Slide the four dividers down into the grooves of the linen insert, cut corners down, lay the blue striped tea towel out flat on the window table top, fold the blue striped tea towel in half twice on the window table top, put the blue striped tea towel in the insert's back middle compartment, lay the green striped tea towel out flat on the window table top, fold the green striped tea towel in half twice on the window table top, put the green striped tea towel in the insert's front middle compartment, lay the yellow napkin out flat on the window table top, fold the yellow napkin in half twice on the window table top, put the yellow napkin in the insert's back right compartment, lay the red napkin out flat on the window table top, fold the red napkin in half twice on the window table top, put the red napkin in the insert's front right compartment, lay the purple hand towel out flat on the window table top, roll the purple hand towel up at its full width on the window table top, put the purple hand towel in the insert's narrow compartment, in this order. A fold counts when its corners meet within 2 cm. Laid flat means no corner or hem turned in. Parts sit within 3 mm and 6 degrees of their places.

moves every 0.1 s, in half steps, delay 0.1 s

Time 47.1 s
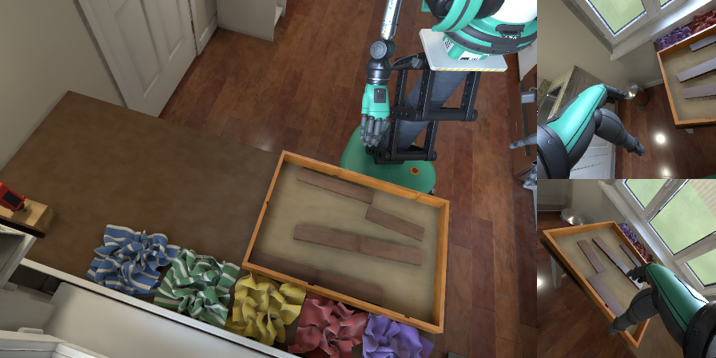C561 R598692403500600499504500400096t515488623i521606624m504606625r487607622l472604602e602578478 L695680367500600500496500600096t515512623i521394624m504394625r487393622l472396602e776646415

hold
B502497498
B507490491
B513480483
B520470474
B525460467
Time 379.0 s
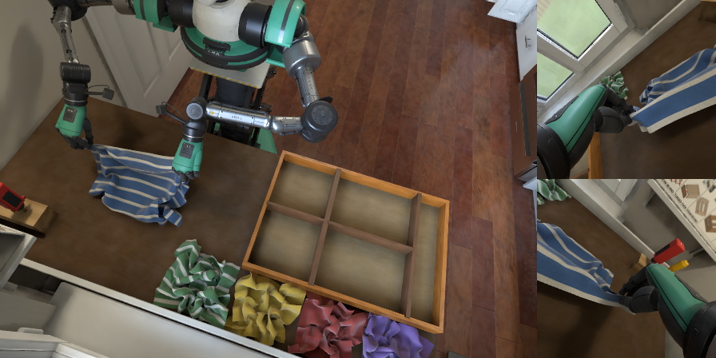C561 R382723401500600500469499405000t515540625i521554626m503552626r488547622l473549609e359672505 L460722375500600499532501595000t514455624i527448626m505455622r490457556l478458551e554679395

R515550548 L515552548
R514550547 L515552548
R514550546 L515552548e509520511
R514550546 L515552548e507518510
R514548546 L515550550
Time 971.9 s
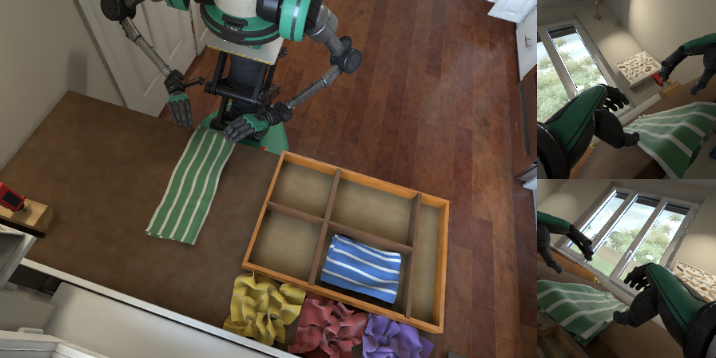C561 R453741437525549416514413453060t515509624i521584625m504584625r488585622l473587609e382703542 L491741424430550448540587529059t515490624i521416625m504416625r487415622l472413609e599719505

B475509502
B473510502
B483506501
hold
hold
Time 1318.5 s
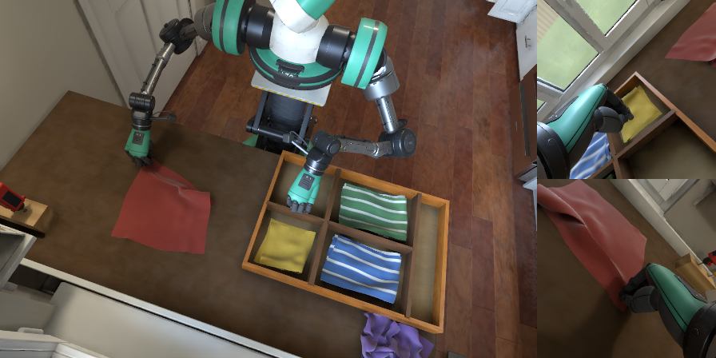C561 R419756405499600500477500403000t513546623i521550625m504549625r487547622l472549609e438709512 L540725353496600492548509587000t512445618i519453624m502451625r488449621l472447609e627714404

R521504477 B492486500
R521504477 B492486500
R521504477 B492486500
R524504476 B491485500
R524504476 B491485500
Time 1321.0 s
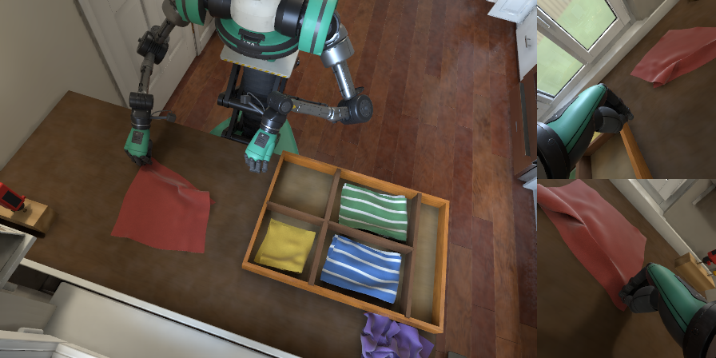C561 R419756406500600500477500403000t513546622i521550625m504549625r487547622l472549609e413723512 L509725387496600492548509587000t512445618i519453624m502451625r488449621l472447609e597714438

R521502477 B492487500
R521504479 B493487500
R521504479 B493487500
R518502480 B493488500
R518502480 B493488500
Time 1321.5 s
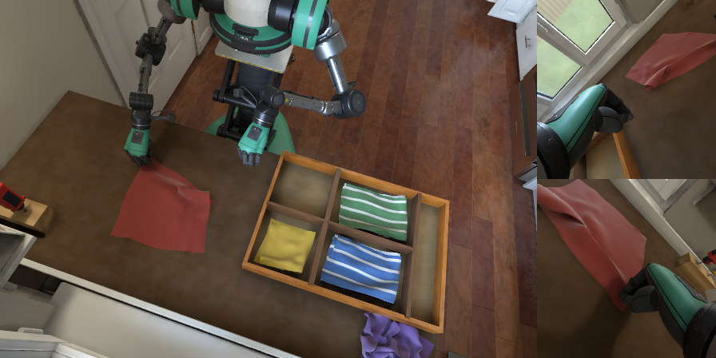C561 R419756406500600500477500403000t513546622i521550625m504549625r487547622l472549609e410725512 L504725393496600492548509587000t512445618i519453624m502451625r488449621l472447609e591714445

R518502482 B494489500
R518504482 B494489500
R516504482 B494490500
R515502483 B494490500
R515502485 B495491500
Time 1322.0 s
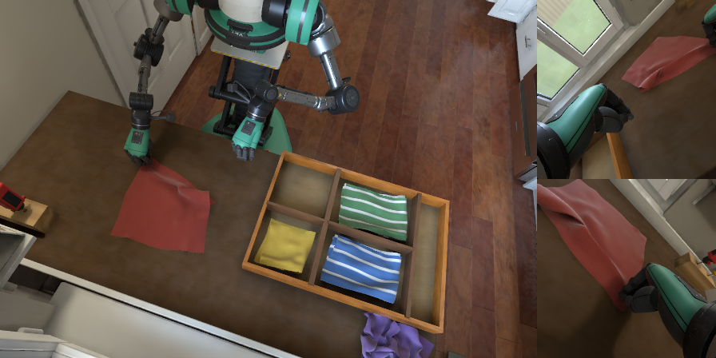C561 R419756406500600500477500403000t513546622i521550625m504549625r487547622l472549609e409726511 L500725398496600492548509587000t512445618i519453624m502451625r488449621l472447609e587714449

R512502487 B495492500
R510502486 B496492500
R512502489 B496493500
R512502489 B496493500
R509502490 B496494500
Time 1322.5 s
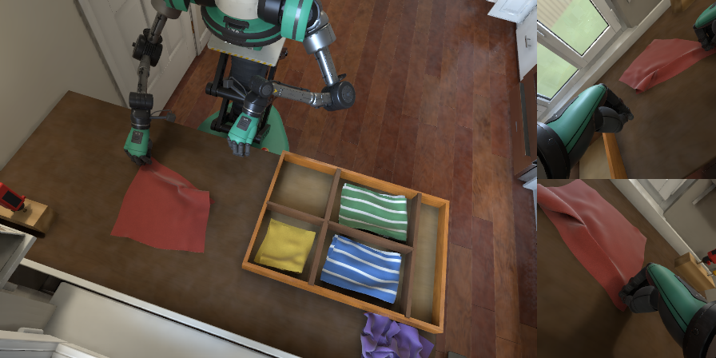C561 R418756406500600500477500403000t513546622i521550625m504549625r487547622l472549609e408726511 L496725402496600492548509587000t512445618i519453624m502451625r488449621l472447609e583714453

R509502492 B497495500
R506502493 B498496500
R506502493 B498496500
R505502495 B498497500
R503502497 B498498500
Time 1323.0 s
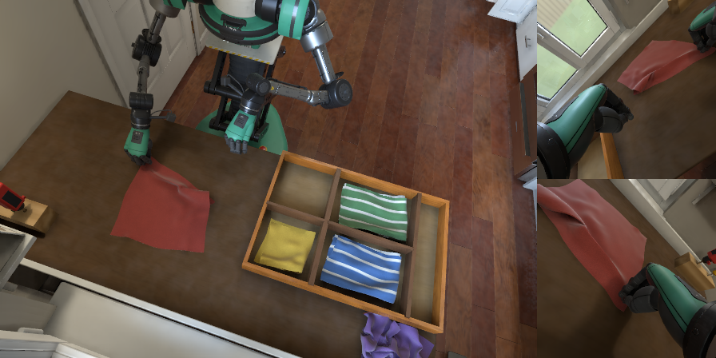C561 R418756406500600500477500403000t513546622i521550625m504549625r487547622l472549609e407726511 L494725404496600492548509587000t512445618i519453624m502451625r488449621l472447609e582714455

B499498500
R502502499
hold
hold
R500500500
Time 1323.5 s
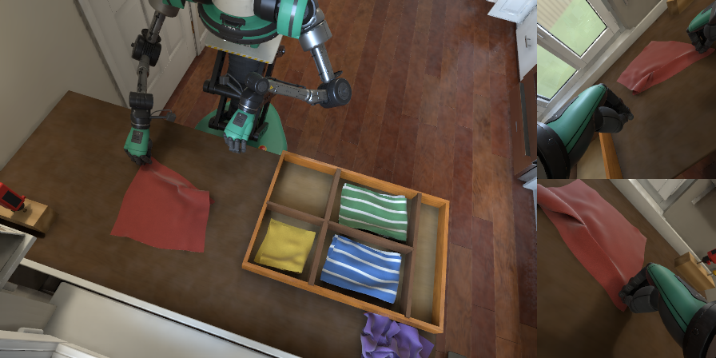C561 R418756406500600500477500403000t513546622i521550625m504549625r487547622l472549609e407726511 L494725404496600492548509587000t512445618i519453624m502451625r488449621l472447609e581714455

hold
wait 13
L497504489500496500500
L493510475500490500500
R500500500 L488518461502484499500
L485522452502480499500
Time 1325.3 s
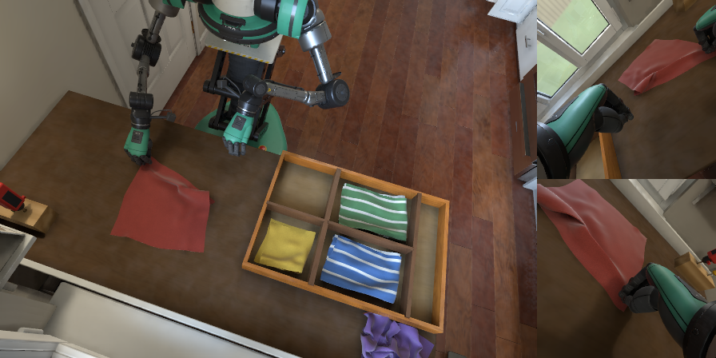C561 R418756406499600500477500403000t513546622i521550625m504549625r487547622l472549609e407726511 L493726401496600492544509589000t512445618i519453624m502451625r488449621l472447609e579715455

L483524443502476499500
L483528437502474499500
L483528435502472501500
L481528434502472501500
L481530434502472499500
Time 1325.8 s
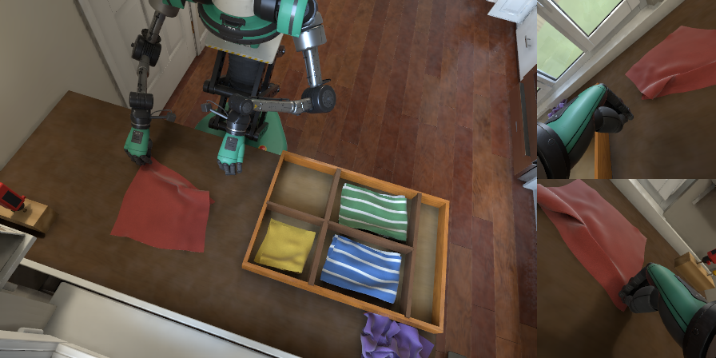C561 R418756406499600500477500403000t513546622i521550625m504549625r487547622l472549609e407726511 L489733386498600495523505597000t512445618i519453624m502451625r488449621l472447609e567717450

L479532436501472498500
L479542442502474499500
L478550452502478501500
L479550463502482501500
L480542474502486501500
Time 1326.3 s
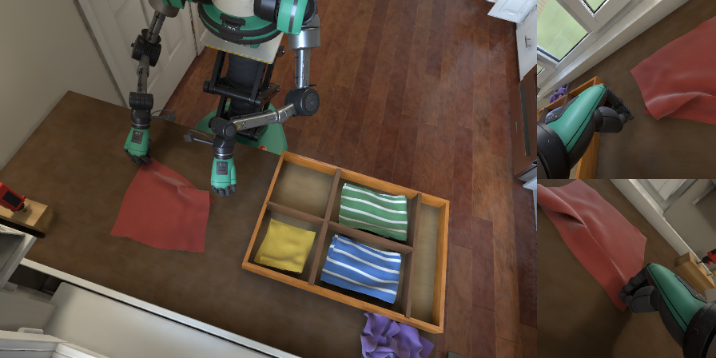C561 R418756406499600500477500403000t513546622i521550625m504549625r487547622l472549609e407726511 L483744371500600498501502600000t512445618i519453624m502451625r488449621l472447609e552716446

L484532483502490501500
L491522489500492500500
L495512495
hold
L500500500
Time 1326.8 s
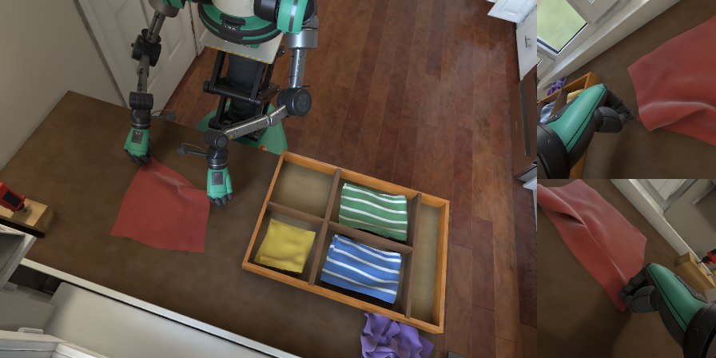C561 R418756406500600500477500403000t513546622i521550625m504549625r487547622l472549609e407726511 L480750367500600500494500600000t512445618i519453624m502451625r488449621l472447609e545715445

hold
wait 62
L498504501
L495510503
L493516504
L493518504
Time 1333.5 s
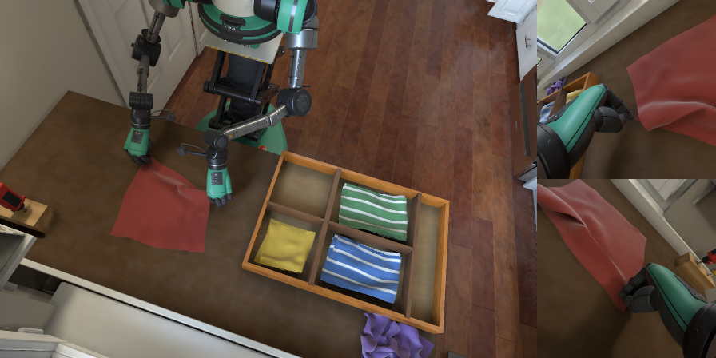C561 R418756406500600500477500403000t513546622i521550625m504549625r487547622l472549609e407726511 L480751368500600500494500600000t512445618i519453624m502451625r488449621l472447609e545716445

L493516504
L495510503
L496504501
Li501513495m503508497r500502500l500501500
Li500514494r500504500l500504500
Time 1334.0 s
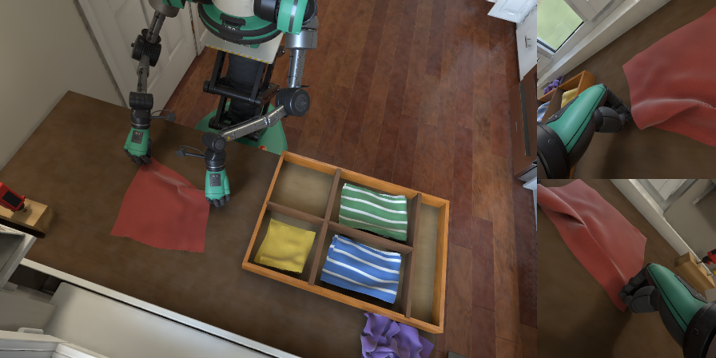C561 R418756406500600500477500403000t513546622i521550625m504549625r487547622l472549609e407726511 L478755368500600500494500600000t512445618i519453624m502451625r488449621l472447609e544716446

hold
Lm502508496
Lt504487494
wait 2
L502500501t503487493m500508496
L502502501
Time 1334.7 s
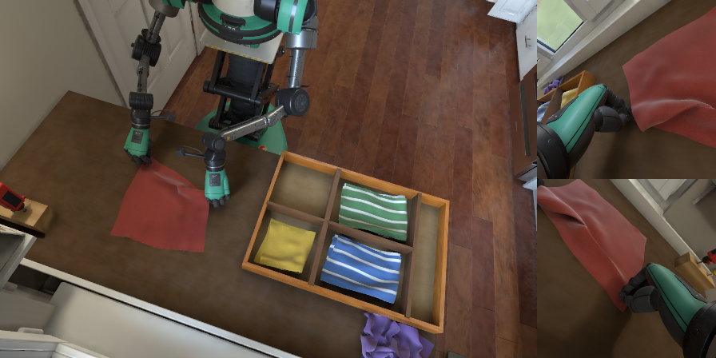C561 R418756406500600500477500403000t513546622i521550625m504549625r487547622l472549609e407726511 L478755368500600500494500600000t515446619i523453624m504452625r488453621l472451609e544716446

L500504500m501508496
L500504500t504487493i496514493
L499504502
hold
hold
hold
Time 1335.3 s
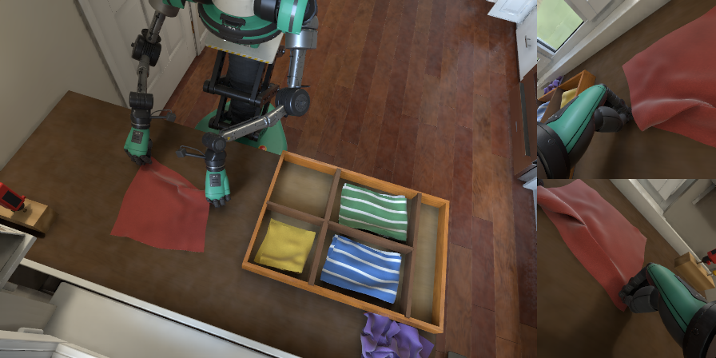C561 R418756406500600500477500403000t513546622i521550625m504549625r487547622l472549609e407726511 L478755368500600499494501600000t514446619i523454624m504453625r488453621l472451609e544717446

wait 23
L501504504
R500502500 L502504507500502500500
R502504501 L507504512
L510504517502504501500
L512504522502504501500
R502504501 L514506525502504501500
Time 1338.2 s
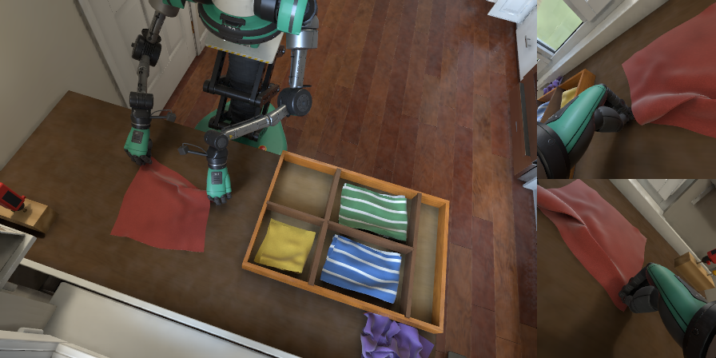C561 R419756406499600500477499403000t513546622i521550625m504549625r487547622l472549609e407726511 L479755371500600499496501600000t514446619i523454624m504453625r488453621l472451609e546718447

R504506501 L515506527500506500500
R504504501 L515504529
L517506530502506499500
R504504501 L515506527502506499500
R503504503 L515506527502506501500
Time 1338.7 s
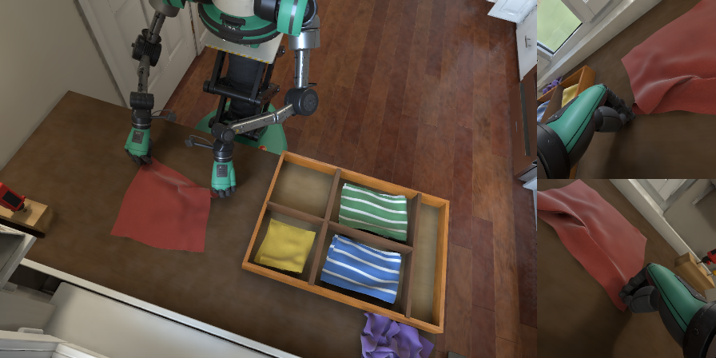C561 R419756406499600500477499403000t513546622i521550625m503549625r487547622l472549609e407726511 L483755378500600499501501600000t514446619i523454624m504453625r488453621l472451609e554721451

R505504504500500500500 L515504529502504501500
R505504505 L517506530502504501500
R505504505 L515504527502506499500t501505503i498500500m500499500r500496500l500496500
R506504508 L515504527502506499500
R507504510 L515504529t501507503i498500500m501499500
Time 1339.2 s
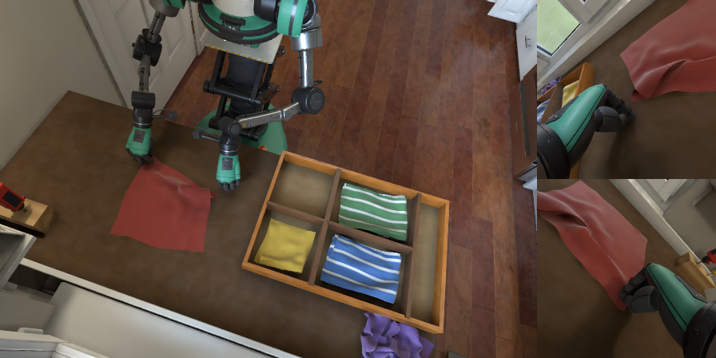C561 R420756407499600499477499403000t513546622i521550625m503549625r487547622l472549609e407726512 L487755384500600500506500600000t514446620i522451625m503452625r488451621l472449609e559723454

R508504515 L517506530500504500500i499502499
R509504519 L515506529500504500500t502502501i499505498m501501499
R510504524 L515504529502504501500t503495498i498509496m501504498
R511504526 L515504529502504499500t503491495i498511495m501505497
R513504527 L513504529502504499500
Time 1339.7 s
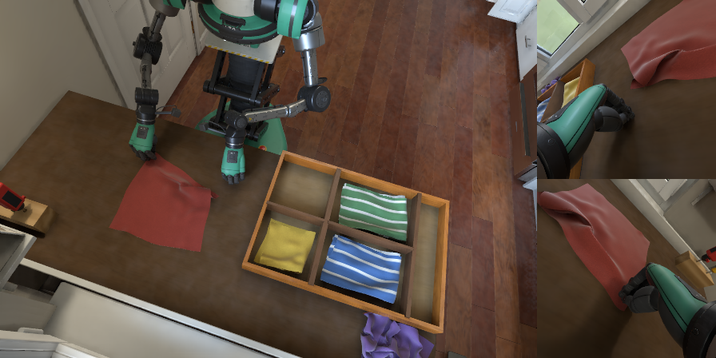C561 R422756411499600499477499403000t513546622i521550625m503549625r487547622l472549609e407727515 L490755391499600499509501600000t514445620i522451625m504451625r488449621l472447609e565724458

R515504527 L513504529502504501500t503490495i498511495
R513504527 L513504529500504500500t503489494i497511495m501506497
R513504529 L515504529500504500500t503488494
R513504529 L515504529502504499500t503489494
R513504527 L515504529502504499500t504489494i499512494
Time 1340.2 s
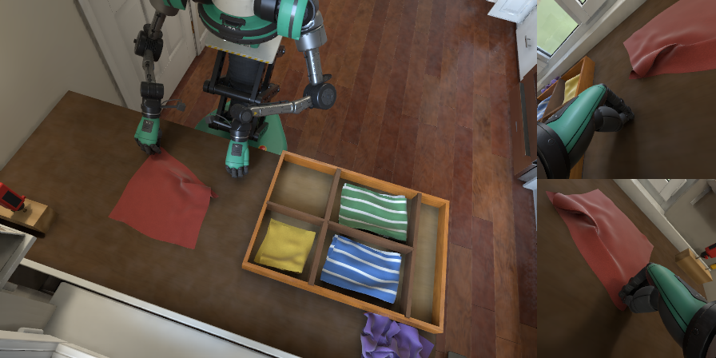C561 R425756419499600499477499403000t513546622i521550625m503549625r487547622l472549609e407729522 L494755399499600499513501599000t514445619i521451625m504451625r488449621l472447609e572724462

R513504527 L515504529502504501500
R513504527 L513504529500504500500t503488494
R513504529 L513504529500504500500t502488493i495509496m500506497
R513504529 L513504529501504498500t502488493i495508497
R513504529 L515504529502504499500i496510495
